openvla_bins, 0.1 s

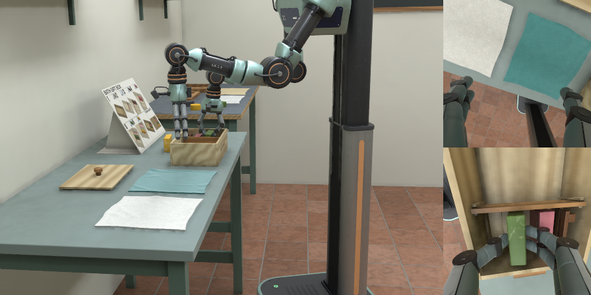R -49 -59 2249, -10 96 26, -99 -13 11, 20, tips 0 -19 145, 12 18 147, -12 18 147. L -132 -56 1733, 2 97 24, -16 -23 96, 126, tips 0 75 145, 12 -74 147, -12 -74 147. Base. Camera 563, -2 -97 -24

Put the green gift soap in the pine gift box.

128 130 128 128 128 128 11 128 128 128 128 128 128 128 128 128 128 128 128 128 128 128 255 128 128 128 128 128 128 128 128 128 128 128 128
